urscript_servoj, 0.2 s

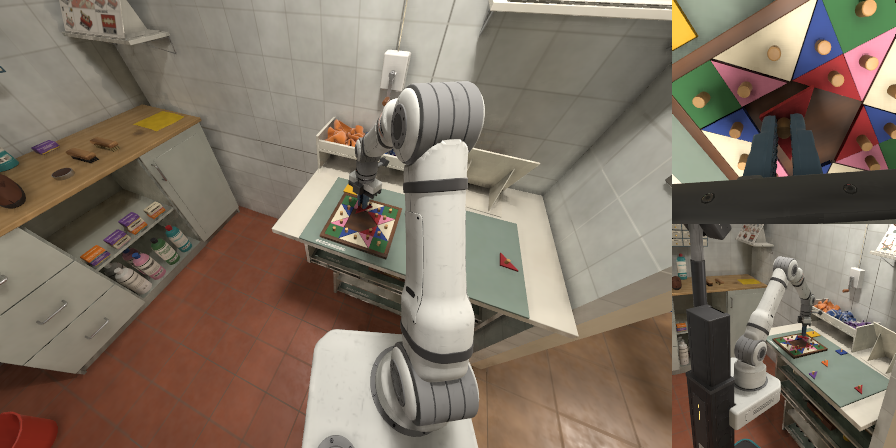R joints -11 34 98 -1 48 53, 603 102 74, 0 -1 -100, -66 -75 1, 11. Torso joints 455. Base. Camera 1 157 662, 64 5 -76, 8 -100 0
servoj([-0.1895, 0.5888, 1.7141, -0.0137, 0.8453, 0.9208])
rq_move(230)
set_torso([0.455])
set_base([0.000, 0.000, 0.0000])

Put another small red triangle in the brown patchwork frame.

servoj([-0.2122, 0.6182, 1.6903, -0.0042, 0.8307, 0.9983])
rq_move(254)
set_base([0.000, 0.000, -0.0005])
